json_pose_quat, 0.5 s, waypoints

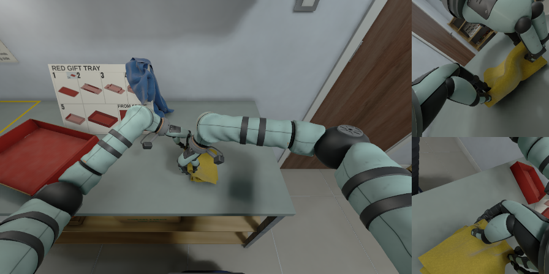R 467 49 832, 3 -17 -98, -16 97 -17, 0, tips 13 35 103, 17 48 104, 4 47 105. L 573 75 838, 3 -20 -98, -16 97 -20, 0, tips 13 -30 105, 22 -40 105, 5 -43 107. Base. Head 0 36. Camera 179 1 1314, 68 0 -73, 0 -100 0
{"right": {"position": [0.467, 0.049, 0.832], "rotation": [0.007, -0.082, 0.993, -0.087], "gripper": 0.000, "thumb": [0.013, 0.035, 0.103], "index": [0.017, 0.048, 0.104], "middle": [0.004, 0.047, 0.105]}, "left": {"position": [0.573, 0.075, 0.838], "rotation": [0.009, -0.080, 0.992, -0.102], "gripper": 0.000, "thumb": [0.013, -0.030, 0.105], "index": [0.022, -0.040, 0.105], "middle": [0.005, -0.043, 0.107]}, "base": [0.000, 0.000, 0.000], "head": [0.001, 0.629]}

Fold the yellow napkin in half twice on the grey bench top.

{"right": {"position": [0.460, 0.089, 0.807], "rotation": [0.012, -0.082, 0.989, -0.120], "thumb": [0.015, 0.051, 0.096], "index": [0.017, 0.039, 0.101], "middle": [0.004, 0.041, 0.102]}, "left": {"position": [0.565, 0.119, 0.809], "rotation": [0.008, -0.076, 0.988, -0.130], "thumb": [0.015, -0.050, 0.098], "index": [0.016, -0.029, 0.100], "middle": [0.004, -0.035, 0.102]}, "head": [0.003, 0.631]}
